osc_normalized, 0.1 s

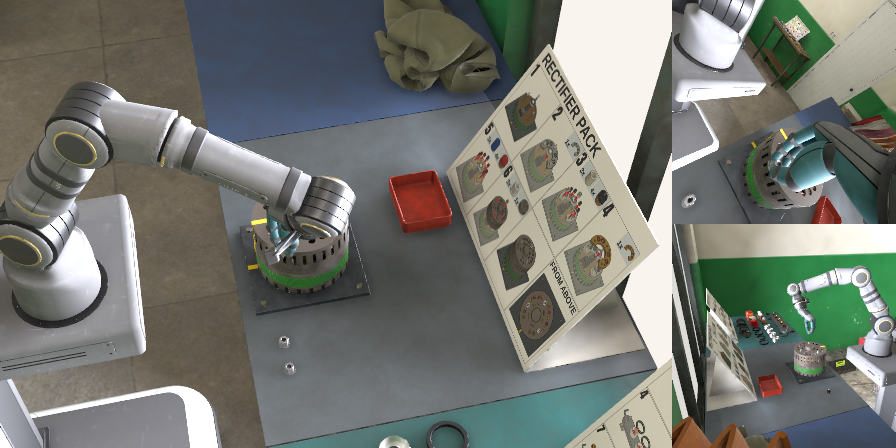R 412 -98 163, 0 0 -100, -28 96 0, 4, tips 13 32 104, 21 49 105, 6 49 105. Base. Camera 315 -1001 1279, 12 64 -76, 98 -21 -2

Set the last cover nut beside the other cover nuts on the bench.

[-0.010, -0.066, -0.006, 0.001, 0.000, -0.111, 1.00, 0.000, 0.000, 0.000, -0.002, 0.010, 0.000, 0.000, 0.000, 0.000, 0.000, 0.000, 0.000]
